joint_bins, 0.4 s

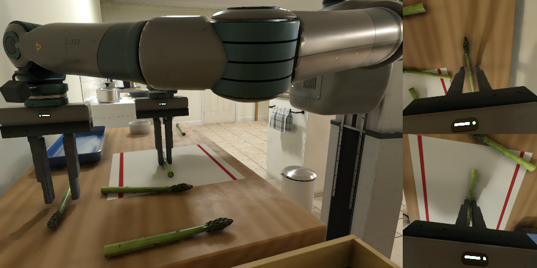R joints 84 -1 -88 82 -97 91 -18, 576 131 15, 0 0 -100, 98 18 0, 11. L joints 80 33 -75 64 78 -95 -49, 758 310 23, 0 0 -100, 98 21 0, 32. Torso joints 680. Base. Camera 539 742 235, -10 -96 -24, -99 11 -2

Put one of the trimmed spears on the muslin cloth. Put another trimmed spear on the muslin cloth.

128 128 128 129 128 128 129 18 128 128 128 128 128 128 128 64 128 128 128 128
